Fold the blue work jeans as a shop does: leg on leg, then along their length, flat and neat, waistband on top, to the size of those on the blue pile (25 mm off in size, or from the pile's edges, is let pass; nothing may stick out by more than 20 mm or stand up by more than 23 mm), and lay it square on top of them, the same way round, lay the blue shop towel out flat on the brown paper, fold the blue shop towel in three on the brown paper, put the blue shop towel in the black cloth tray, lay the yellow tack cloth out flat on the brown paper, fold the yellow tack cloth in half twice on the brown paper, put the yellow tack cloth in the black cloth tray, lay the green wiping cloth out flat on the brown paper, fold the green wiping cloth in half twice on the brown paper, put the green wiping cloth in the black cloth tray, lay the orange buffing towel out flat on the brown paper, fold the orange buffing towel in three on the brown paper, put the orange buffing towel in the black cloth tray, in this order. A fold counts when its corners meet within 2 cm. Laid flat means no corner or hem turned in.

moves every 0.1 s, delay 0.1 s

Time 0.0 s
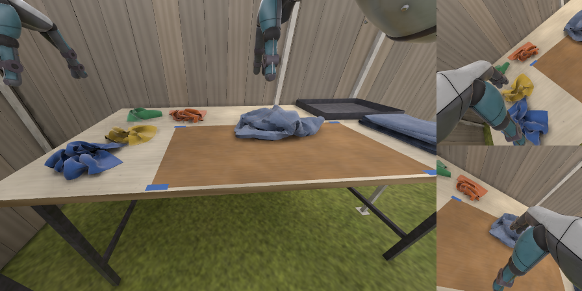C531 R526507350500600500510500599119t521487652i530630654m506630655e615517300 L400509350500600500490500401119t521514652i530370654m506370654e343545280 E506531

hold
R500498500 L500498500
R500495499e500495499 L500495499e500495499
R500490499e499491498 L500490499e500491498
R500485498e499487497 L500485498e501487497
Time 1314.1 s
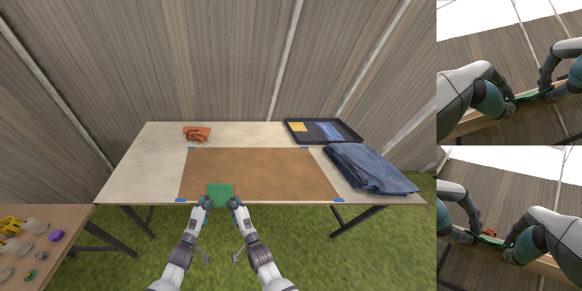C542 R514687343461552576500417556003t521546653i530567654m506571653e573656184 L487687342539552576500583444011t521451653i530427654m505414656e430657183 E500542

Ri500497499 Li500505498m500504499
Ri500498499m500495498 Li500504499m500504499
Rm500494497 Lm500504499
Li500503499m500504499
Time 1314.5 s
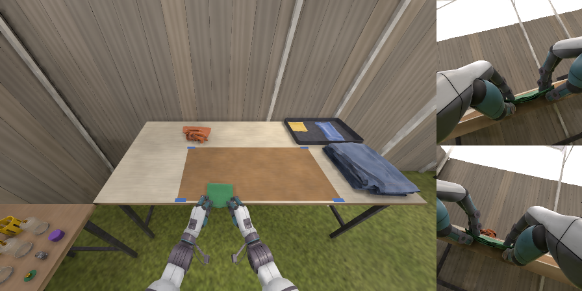C542 R514687343461552576500417556003t521545654i530566654m506570653e573656184 L487687342539552576500583444007t521453653i530432653m505419655e430657183 E500542

Ri500497499 Lt500499500i500504499m500504500
Li500504499m500504500
Li500504499m500504500
Li500504499m501505499
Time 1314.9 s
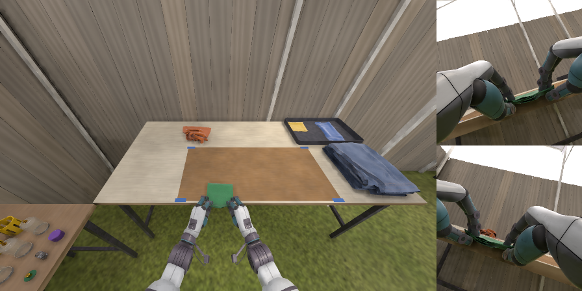C542 R514687343461552576500417556003t521545654i530566654m506569653e573656184 L487687342539552576500583444005t521454653i530433653m505424654e430657183 E500542

Lm501505499
Lm501505498
Lm500505498
Lm500505498
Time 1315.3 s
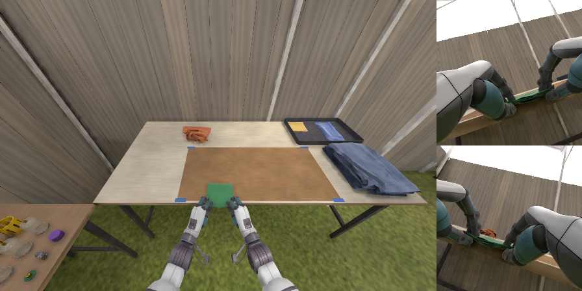C542 R514687343461552576500417556003t521545654i530566654m506569653e573656184 L487687342539552576500583444003t521455654i530434653m506429653e430657183 E500542

Lm500505498
Lm500505498
hold
Lm500505498
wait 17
Ri500500501m500503502 Lt500497499i500498501m500496502
R500500501i500498501 L500500500i500500502
R501499500 L500499500
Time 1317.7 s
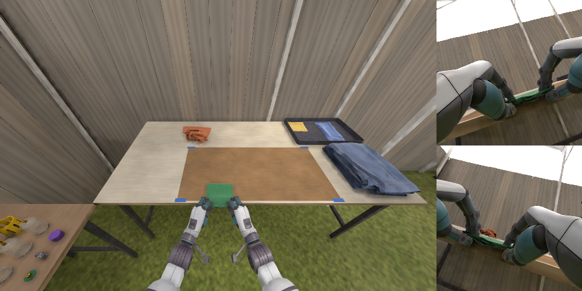C542 R514687343461552577500417556003t521545654i530566654m506569653e573656184 L487687342539552576500583444003t521456654i530434653m506432653e430657183 E500542

Ri499495500 Li500504501
R500499500t501504499i499497499m500499500 Li500506499
Rt501510497i499494497m500497499 Lt501496499i499504498m500501500
Rt502517495i499489495m500494498 Lt501489497i499507497m500503499
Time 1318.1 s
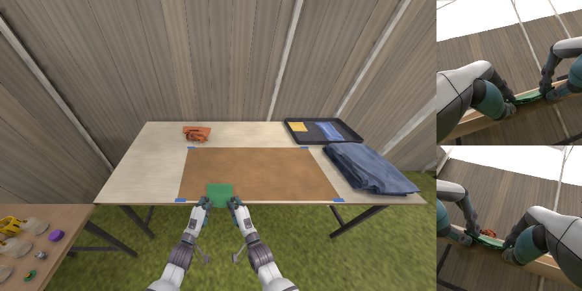C542 R514687343461552576500417556003t521545654i530566656m506572655e573656184 L487686342539552576500583444003t521455653i531434656m506428654e430657183 E500542

Rt502520494i500490496m500494498 Lt502483495i499510496m500505498
Ri500490496 L500500500t502483495i499511496
Rt502521494 Li499512495
Ri499489496m501496499 Lm501504498
hold
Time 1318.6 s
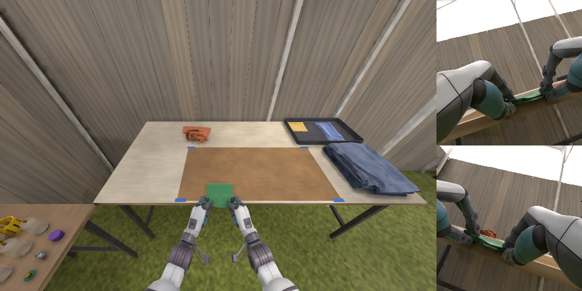C542 R514687343461552576500417556000t520546654i530563655m506568654e573656184 L487686342539552576500583444001t521453653i530433655m506430654e430657183 E500542

Rt503521493
Ri499488495m500495498
Lm500504499
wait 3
R500495501 L500495501
R500489501 L501490502
R500486502 L501487503
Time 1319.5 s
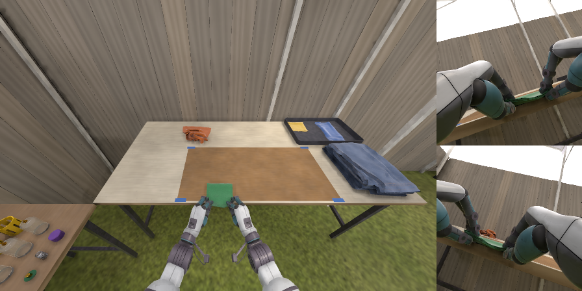C542 R514685343461552576500417556000t520546654i530563655m506567654e573656184 L487685343539552576500583444000t521452653i530433655m506431654e430657182 E500542

R500487502499500500500 L500486504499500500500
R500487503498500500500 L499487504498500500500
R500486504 L500486504
R500486504499500500500 L500487504499500499500
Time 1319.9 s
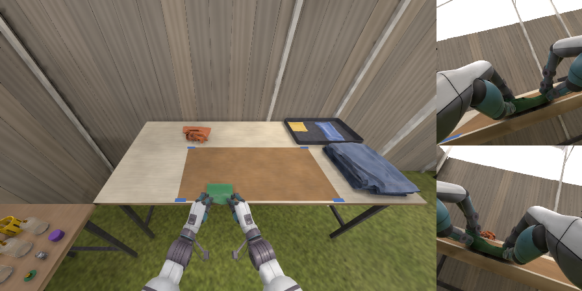C542 R514679344461553575500418558000t520546654i530563655m506566653e574656183 L487679344539553575500582442000t521452653i530433655m506431654e429657183 E500542

R500487503498500500500 L500487504498500499500
R500492502 L500492502
hold
hold
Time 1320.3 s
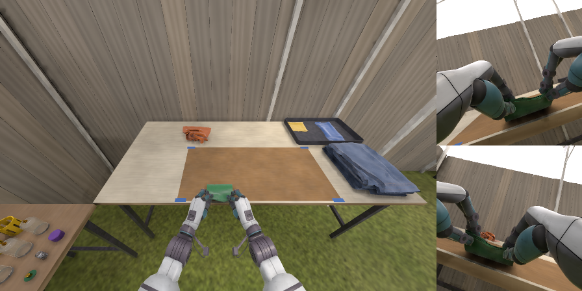C542 R514675345461555574500419559000t520546654i530563655m506566653e574656184 L487675345539554574500581441000t521452653i530433655m506431654e428657184 E500542

hold
R500490505 L500490506
R500479510498500500500 L500480511498500500500
R500475513 L499475513i500513495
R500477512498500500500 L499476511498500500500
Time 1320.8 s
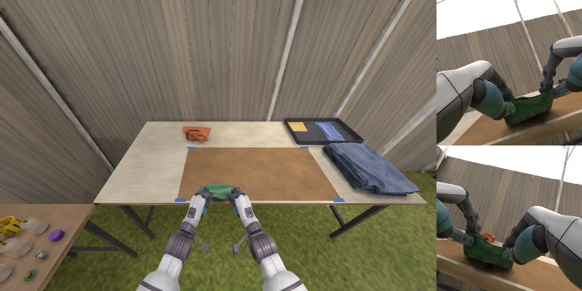C542 R514670348461555574500420560000t520546654i530563655m506566653e574657186 L487670348539555574500580440000t521452653i530433655m506431654e427658186 E500542

R500476510497500500500 L500475510497500500500
R500474510497500500500 L500474510497500500500
R501475510497500500500 L500474510497500500500
R501475510497500500500 L500474511497500500500
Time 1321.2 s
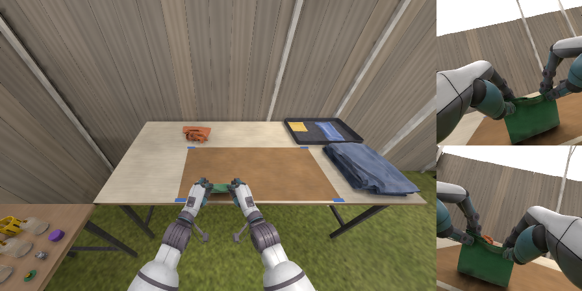C542 R514660352461558571500423563000t520546654i530563655m506566653e573658191 L487660353539558571500577437000t521452653i531433655m506431654e425659192 E500542

R500474510497500500500 L500474510497500500500e493504519
R500474510497500500500 L500474510497500500500
R500474509498500500500 L500474509498500500500
R499473507498500500500 L500473507499500500500
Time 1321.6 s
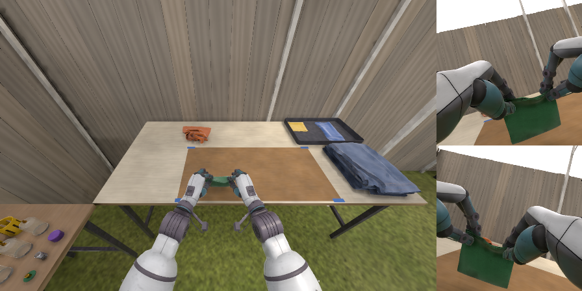C542 R514649356461562569500426567000t520546654i530563655m506566653e573660197 L487648356539562568500574433000t521452653i531433655m506431654e423661199 E500542

R500474506 L500474506498500501500
R500473506499500500500 L499473506
R500473506498500500500e505503521 L499474506498500500500
R500473507e512502525 L500474506
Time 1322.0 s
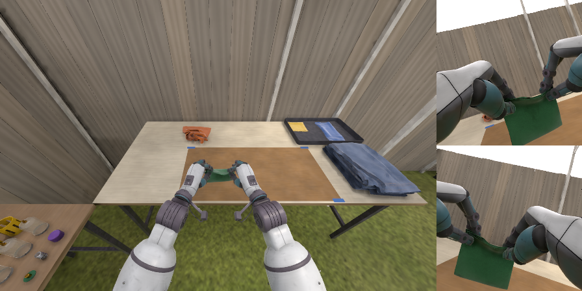C542 R514637359461563567500427569000t520546654i530563655m506566653e572662205 L487637360539563567500573431000t521452653i531433655m506431654e422662208 E500542

R500473506498500500500 L500473506499500500500
R500475505 L500475505498500500500
R500485503 L500484503
R500495501
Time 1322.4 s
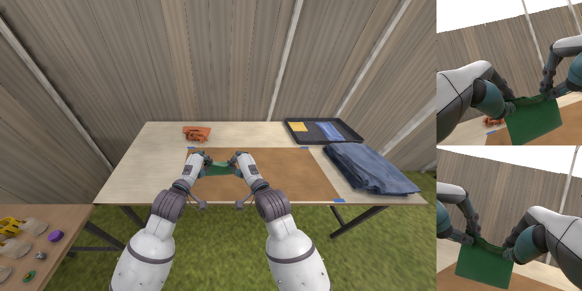C542 R513625361461565565500429571000t520546654i530563655m506566653e574663215 L487625362539565565500571429000t521452653i531433655m506431654e421663217 E500542

hold
R500499500500500500500
hold
hold
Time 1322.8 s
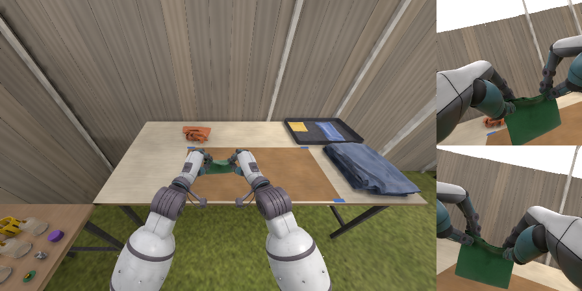C542 R514624362461565565500429571000t520546654i530563655m506566653e574663216 L487624362539565565500571429000t521452653i531433655m506431654e422663218 E500542

hold
hold
B500499500
B501497500
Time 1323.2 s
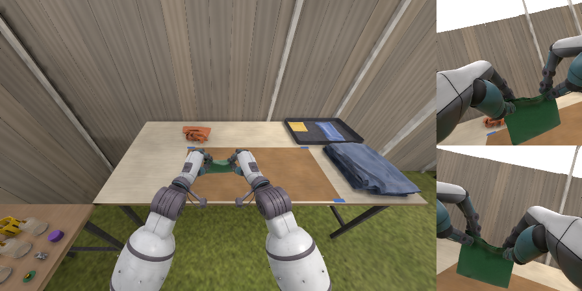C542 R513624362461565565500429571000t520546654i530563655m506566653e574663216 L487624362539565565500571429000t521452653i531433655m506431654e422663218 E500542

B502494500
B502492500
B502490500
B503489500
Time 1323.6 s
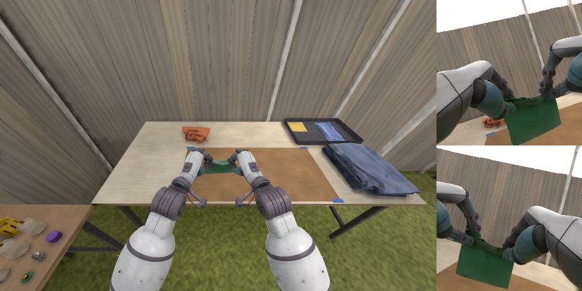C542 R514624362461565565500429571000t520546654i530563655m506566653e574663216 L487624362539565565500571429000t521452653i531433655m506431654e422663218 E500542

B503487500
B504484500
B504482500
B505481500
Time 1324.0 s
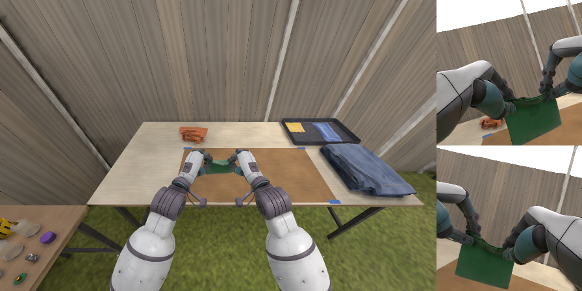C542 R514624362461565565500429571000t520546654i530563655m506566653e574663216 L487624362539565565500571429000t521452653i531433655m506431654e422663218 E500542

B505479500
B506477500
B506476500
B506474500
